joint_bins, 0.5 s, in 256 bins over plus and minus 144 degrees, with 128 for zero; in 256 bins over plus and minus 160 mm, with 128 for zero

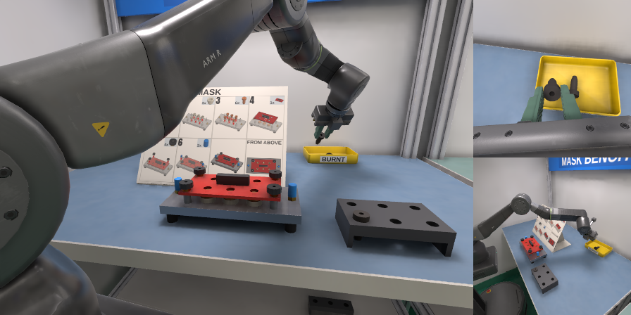R joints 21 71 27 33 54 -55, 869 -257 103, 61 24 -75, 36 -93 0, 25. Torso joints 477. Base. Camera -9 -212 265, 92 28 -28, 28 -96 -2

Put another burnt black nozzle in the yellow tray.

128 129 127 129 127 127 0 128 128 128 128
